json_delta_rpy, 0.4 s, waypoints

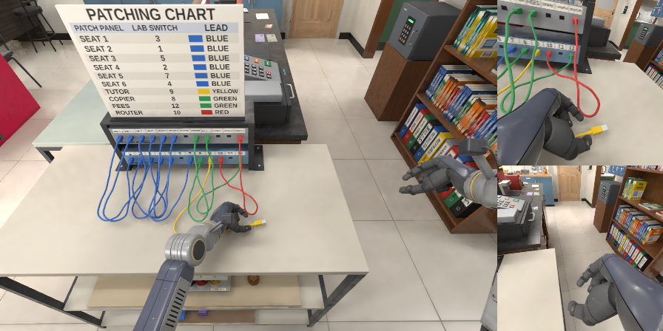R 458 -368 1061, 28 45 -85, 85 -53 0, 15, tips 15 26 124, 15 68 126, 6 43 74, -10 40 66, -21 39 60. L 477 7 856, 16 -69 -71, -97 -23 0, 15, tips 15 -26 124, 15 -68 125, 6 -44 74, -10 -40 66, -21 -39 59. Base. Head 0 47. Camera 112 -1 1493, 68 0 -73, 0 -100 0

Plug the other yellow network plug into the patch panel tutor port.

{"right": {"position": {"x": 0.0, "y": -0.1, "z": 0.0}, "thumb": {"thumb_x": -0.2, "thumb_y": -0.1, "thumb_z": 0.0}, "index": {"index_x": -0.3, "index_y": -0.4, "index_z": 0.0}, "middle": {"middle_x": 0.0, "middle_y": 0.2, "middle_z": 0.1}, "ring": {"ring_x": 0.0, "ring_y": 0.0, "ring_z": -0.1}, "little": {"little_x": 0.4, "little_y": 0.3, "little_z": -0.7}}, "left": {"position": {"x": 4.7, "y": -30.2, "z": -21.8}, "rotation": {"roll": -0.4, "pitch": 0.0, "yaw": 0.5}, "grip": 0.10, "thumb": {"thumb_x": 0.7, "thumb_y": -3.2, "thumb_z": 0.0}, "index": {"index_x": 0.0, "index_y": 2.0, "index_z": 0.0}, "middle": {"middle_x": 0.0, "middle_y": 1.0, "middle_z": 0.0}, "ring": {"ring_x": 0.0, "ring_y": -1.0, "ring_z": 0.0}, "little": {"little_x": 0.2, "little_y": 0.0, "little_z": 0.0}}, "base": {"forward": -0.1, "left": 0.0, "turn_left": 0.0}, "head": {"pan": -0.2, "tilt": -0.1}}
